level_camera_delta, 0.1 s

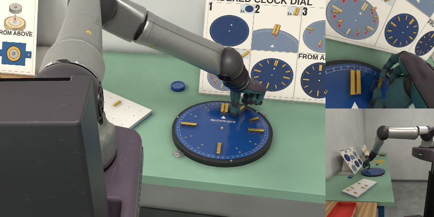R 202 789 1096, 0 100 0, 65 0 76, 13, tips 18 27 107, 18 65 108, 7 45 62, -11 42 56, -22 42 51. Base. Camera 812, -1 58 82, 100 2 0

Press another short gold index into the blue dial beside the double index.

R499503500500501500487t501515493i502485493m500500500r500500500l501499501 B500500500
